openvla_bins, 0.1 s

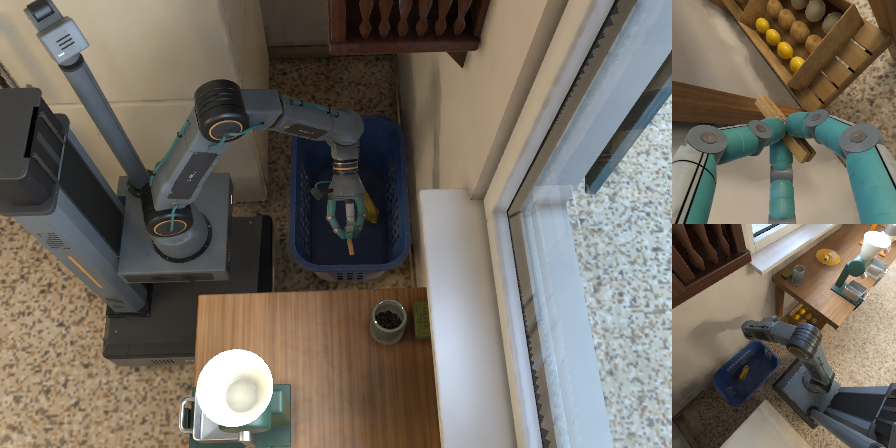R 30 23 1602, 5 97 25, -14 -24 96, 5, tips 0 -8 144, 10 4 146, -11 4 146. Camera 2212, -1 -41 -91

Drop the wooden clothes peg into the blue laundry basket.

131 127 147 128 124 126 0 128 128 128 128 128 128 128 128 128
